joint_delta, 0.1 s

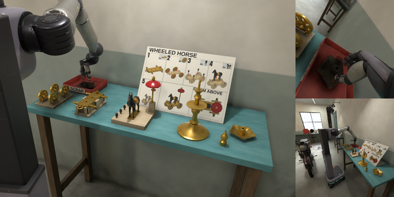R joints 107 -10 -12 74 -89 35 64, 592 -70 68, 0 0 -100, 68 73 0, 41, tips 12 13 104, 18 66 105, 3 66 105, -11 66 102. Torso joints 837. Base. Camera -632 -475 566, 90 5 -44, 7 -100 4

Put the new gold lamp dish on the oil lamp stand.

R619527489650536508458503t500498500i500501500m501501500r500502500 B500500500
